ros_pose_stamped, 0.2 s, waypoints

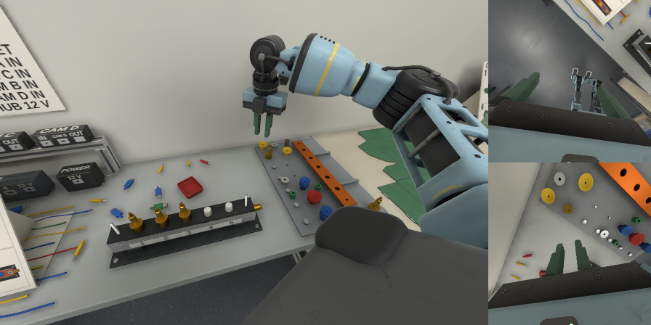R 538 -418 143, 0 1 -100, -93 -38 0, 22. L 399 290 292, 0 0 -100, 0 -100 0, 110. Base. Head -40 40. Camera 190 -55 440, 59 -49 -64, -64 -77 0
right_pose: {position: {x: 0.5384, y: -0.4179, z: 0.1435}, orientation: {x: -0.830, y: 0.558, z: 0.004, w: 0.002}}
right_gripper: {position: 0.0215}
left_pose: {position: {x: 0.3993, y: 0.2901, z: 0.2916}, orientation: {x: 1.000, y: 0.001, z: 0.000, w: 0.001}}
left_gripper: {position: 0.1100}
base: {forward: 0.0000, left: 0.0000, turn_left: 0.000}
head: {pan: -0.696, tilt: 0.698}

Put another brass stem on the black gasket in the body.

right_pose: {position: {x: 0.5477, y: -0.4590, z: 0.1218}, orientation: {x: -0.836, y: 0.548, z: 0.004, w: -0.002}}
left_pose: {position: {x: 0.3994, y: 0.2892, z: 0.2915}, orientation: {x: 1.000, y: 0.001, z: 0.000, w: 0.000}}
base: {forward: 0.0000, left: 0.0001, turn_left: 0.000}
